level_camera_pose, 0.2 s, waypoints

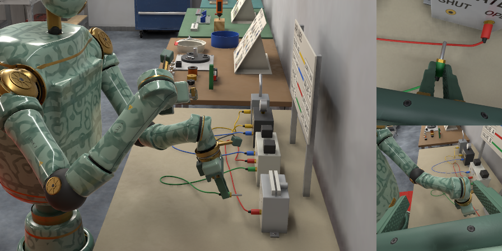R -45 462 1329, 10 40 91, 99 -13 -5, 110. L 103 786 1445, 36 93 0, -6 2 -100, 14. Base. Camera 851, 0 37 93, 100 0 0
R489615582510540591599487495110 L526696611536593500494502400014 B500500500

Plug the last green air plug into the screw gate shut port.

L532700609536593498494500400000
